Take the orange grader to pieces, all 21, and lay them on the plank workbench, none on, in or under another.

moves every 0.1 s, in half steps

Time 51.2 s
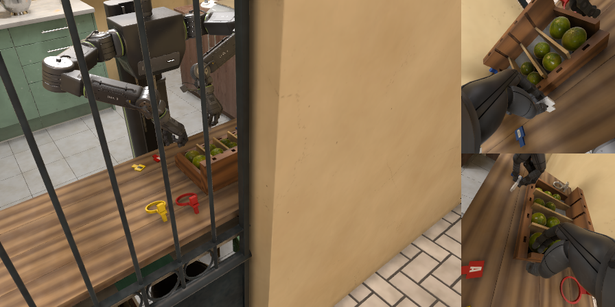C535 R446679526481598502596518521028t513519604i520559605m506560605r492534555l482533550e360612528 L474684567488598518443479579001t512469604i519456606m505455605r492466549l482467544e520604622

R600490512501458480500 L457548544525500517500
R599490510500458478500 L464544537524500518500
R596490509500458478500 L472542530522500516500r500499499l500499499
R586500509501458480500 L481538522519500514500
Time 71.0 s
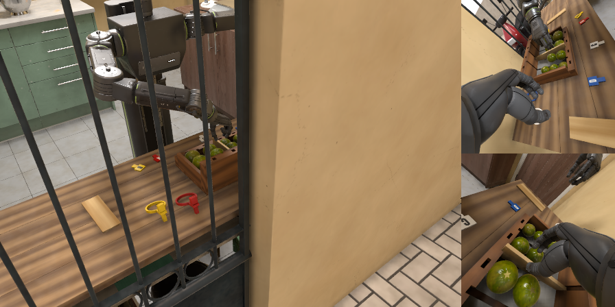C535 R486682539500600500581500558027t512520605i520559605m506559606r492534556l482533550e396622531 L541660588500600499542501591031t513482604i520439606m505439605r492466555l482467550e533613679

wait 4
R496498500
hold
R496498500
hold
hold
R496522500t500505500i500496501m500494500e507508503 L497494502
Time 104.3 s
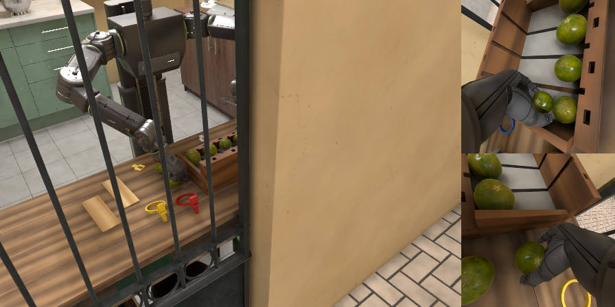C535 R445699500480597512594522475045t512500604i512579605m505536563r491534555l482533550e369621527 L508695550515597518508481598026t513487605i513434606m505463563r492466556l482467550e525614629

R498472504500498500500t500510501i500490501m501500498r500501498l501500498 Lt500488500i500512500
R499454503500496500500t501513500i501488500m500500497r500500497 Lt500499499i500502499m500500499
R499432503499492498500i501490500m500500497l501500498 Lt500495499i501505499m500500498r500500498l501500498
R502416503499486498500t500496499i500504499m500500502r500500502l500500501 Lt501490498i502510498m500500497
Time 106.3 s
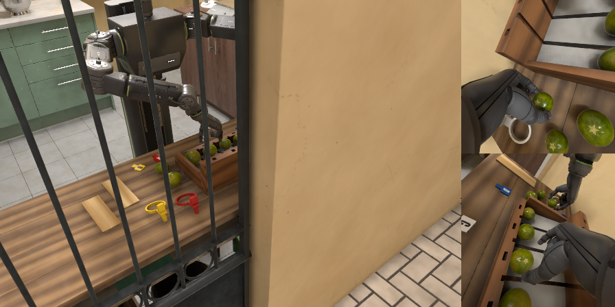C535 R477684537487599497596514525041t512502605i512576606m505536563r491534555l482533550e389615529 L535695555504597523493477597021t513484605i513437606m505462553r492465548l482466543e529617637

R499520506 L499552503
R497512502500498500500 L499538503500496500500
L497524502
hold
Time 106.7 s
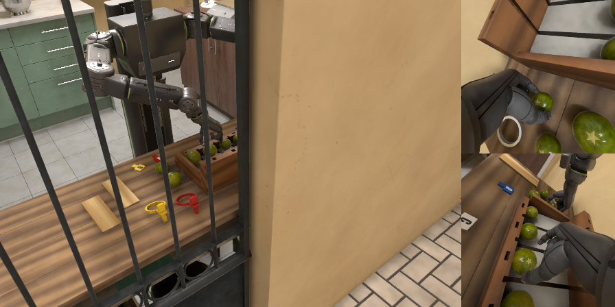C535 R477687538487599496596514526041t512502605i512576606m505536563r491534555l482533550e390617529 L535701556503597523491477597021t513484605i513437606m505462553r492465547l482465543e528621636

hold
hold
L498500501
hold
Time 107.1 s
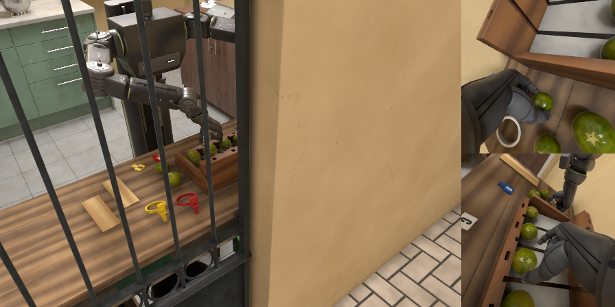C535 R477687538487599496596514526041t512502605i512576606m505536563r491534555l482533550e390617529 L535701555504597523491477597021t513484605i513438605m505462553r492465547l482465543e528621636

hold
hold
R497498499
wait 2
R498498501
hold
R498500501 Lt501490498i501509498
R497510502e506500501 Lt500497500i500503500
R496522500 Lt500501500i500499500
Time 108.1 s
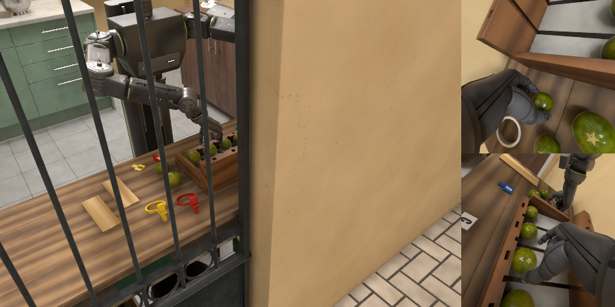C535 R477687537487599496596514526041t512502605i512576606m505536563r491534555l482533550e390617529 L535701555504597523491477597022t513484605i513437605m505462553r492465547l482465543e528621635

R494534502 Lt500501500i500499500
R493542500 Lt500501500i500498500
R494538502 Lt500502500i500498500
R494530502 Lt500505500i500495500m500500501r500500501l500500501
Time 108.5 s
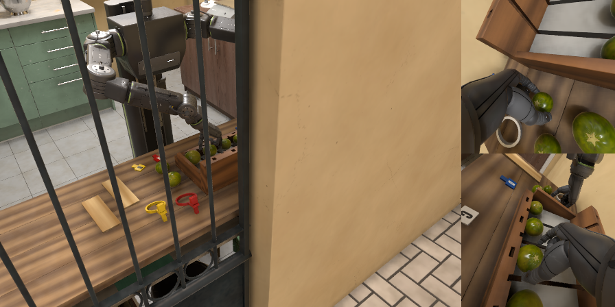C535 R476693537487599497596514526041t512502605i512576606m505536563r491534555l482533550e390620529 L535702555504597523491477597026t513487605i513435606m505462553r492465547l482465543e528621635

R496516500 Lt500509500i500492500m500501505r500500503l501502502
Lt500507500m500502506r500501503l500501503
Lm500501506r500501506l501502504
Lm500500505r500501504l500501505
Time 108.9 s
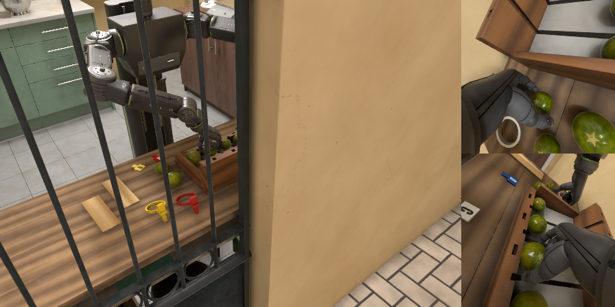C535 R475695537487599496596514526041t512502605i512576606m505536563r491534555l482533550e390621529 L535702555504597523491477597036t512494605i513427606m505464559r492466551l482467546e528621635

Lr500501504
hold
Rm500501500 Lt500499500
hold
L496498500
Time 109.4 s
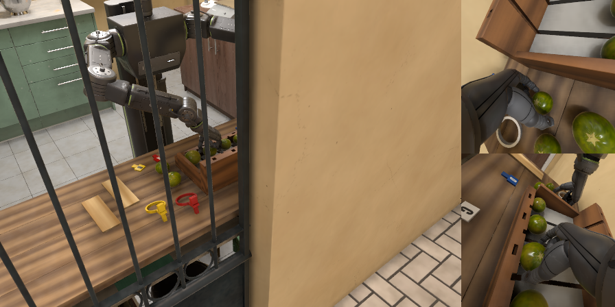C535 R475695537487599496596514526042t512502605i512576606m505537562r491534555l482533550e390621529 L535702555504597523491477597036t512494605i513427606m505463562r492467555l482468549e528621635

hold
hold
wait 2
Rt500503500i500497500 L498490501t500501500
Rt500509500i500492500 L498480501
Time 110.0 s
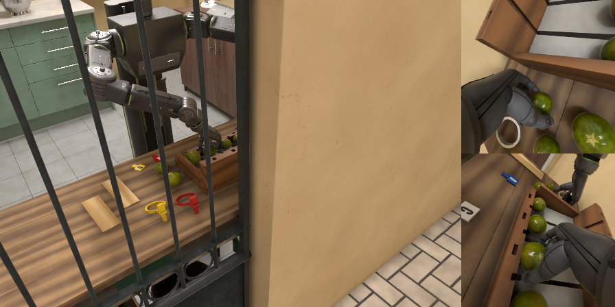C535 R475695537487599496596514526041t512503605i512576606m505537562r491534555l482533550e390621529 L535701555504597523491477597036t512494605i513427606m505463562r492467555l482468549e528621635

Rt500510500i500491500 L498462501498502501500
Rt500509499i500492499 L497444502498506501500
Rt500498500i500502500 L497424502498514501500
Rt501502500i501498500m500499499r500500499l500500499 L492412503499522503500
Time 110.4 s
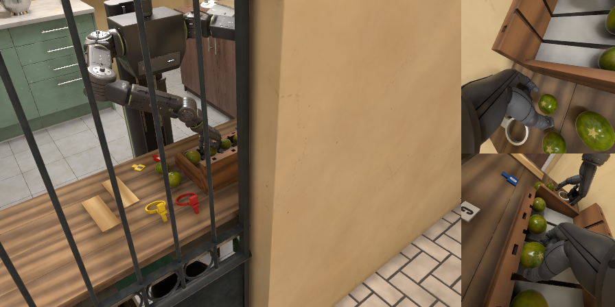C535 R475695537487599496596514526033t512508605i512570606m505537562r491534555l482533550e390621529 L535694555504597522494478597037t512495605i513427606m505463562r492467555l482468549e529618638

R499492503t501507500i501493500m500500497r500500498l501500498 L477406498498526504500e504464514
R499484503t501510499i501490499r500500497 L459410495498530504500e502466506
R500466504m500500497l501500498 L436428489498530504500e497470499
R496452505500504500500t500512499i501488499m500500497r500500498l501500498 L418452486498530504500e494482487
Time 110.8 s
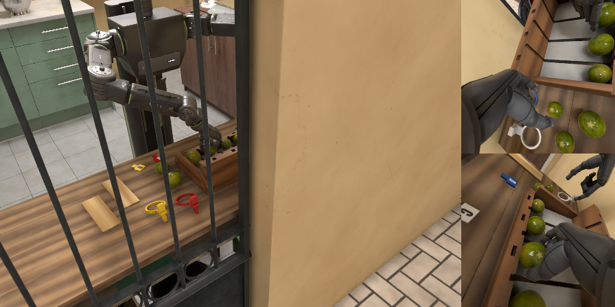C535 R476693537487599496596514526031t513509605i513569605m505537559r492534553l482533548e390620529 L530680554505598520510479597037t512495605i513427606m505463562r492467555l482468549e530612640

R475442513503516501500t500513498i501487498r500500498 L402478485498530504500e491492479
R452442521506528501500m500500497r500500498l500500498 L397498483496530505500e490502473
R426454529507538503500r500500498l500500498 L394510483496530505500
R409470532508542502500 L394514483496528505500
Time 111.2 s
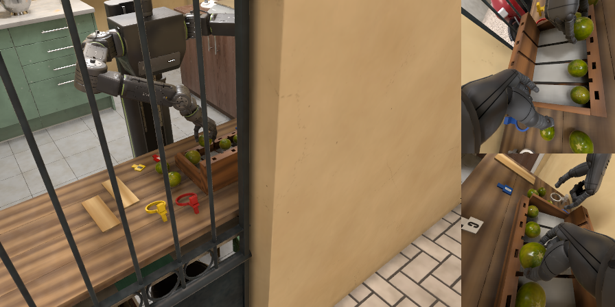C535 R470684540486599500598514514030t512510604i513568605m505537556r492533551l482533546e383613528 L514678551507598517527481595037t512495605i513427606m505463562r492467555l482468549e529611637

R400488536508544502500t501513499i501488499m500500498r500501498l500500498 L397516483498528504500
R398500537508546502500e413484499 L399516484498528504500
R401518535509546503500 L408518486498530504500e480514458
R411538531509546503500m500501498r500501499l500501499 L419518488496530505500
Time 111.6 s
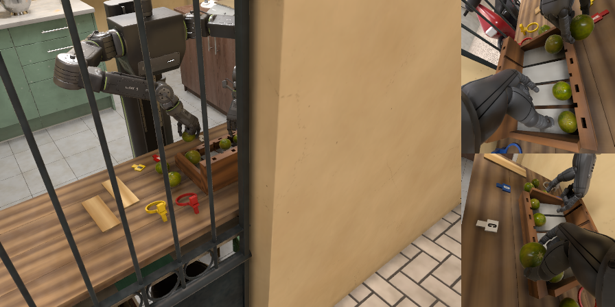C535 R454684546487599507598514490030t513510604i513568605m505537554r492534549l482533544e369610527 L497681548508599515542483589037t512495605i513427606m505463562r492467555l482468549e526613630

R432558524509544503500 L438524492495528503500
R454568518508544505500 L458530498495526503500
R473568510507538503500 L478530502
R487560506506532501500r500501499l500501500 L492524503
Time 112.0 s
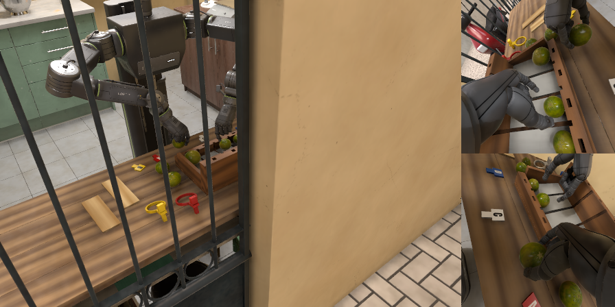C535 R445694549488598516593517467030t513510604i513568605m505538552r492535548l482534543e363617527 L489685547508599512555486582037t512495605i513427606m505463562r492467555l482468549e524616627

R495546503503520501500 L498516504
R498532504 L498508504500502500500
hold
R499508503 L499500503
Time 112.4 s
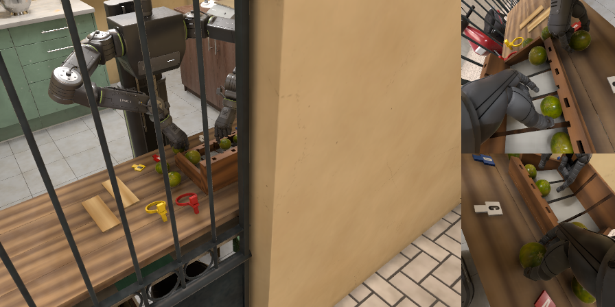C535 R444700549489598518590518459030t513510604i513568605m505538552r492536547l482535543e363622528 L489687547508599512556486582037t512495605i513427606m505463562r492467555l482468549e524618627

hold
hold
hold
hold
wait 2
